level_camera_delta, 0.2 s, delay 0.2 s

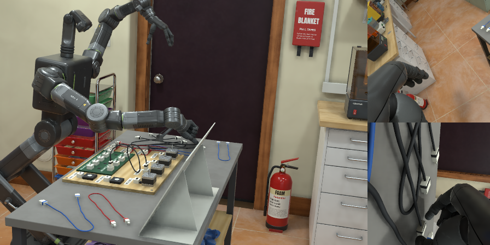R 91 622 2077, 74 66 16, -20 0 98, 16, tips 15 25 124, 15 69 125, 6 44 75, -10 40 66, -22 39 60. L -113 237 2510, 0 100 0, -97 0 24, 96, tips 15 12 123, 21 -106 124, 4 -106 125, -13 -107 122, -28 -104 102. Base. Camera 1498, 1 25 97, 100 -5 0

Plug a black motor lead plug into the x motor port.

R500504500499501499498t500503500i500498500m500500500r500500500l500500500 L499500500 B500500500
